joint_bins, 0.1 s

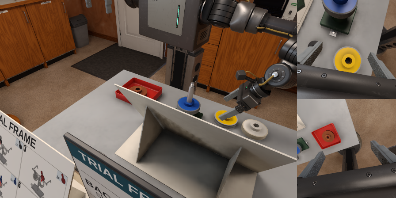R joints 157 2 -134 98 -39 61 -173, 455 -77 370, 0 0 -100, 0 -100 0, 110. L joints 115 101 -113 123 -71 24 -137, 320 445 79, 16 -56 -82, -97 -26 -1, 110. Torso joints 708. Camera 921 571 553, -59 -50 -63, -65 76 1

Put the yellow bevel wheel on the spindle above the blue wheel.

128 128 128 128 128 128 128 255 125 131 126 127 129 126 123 255 128
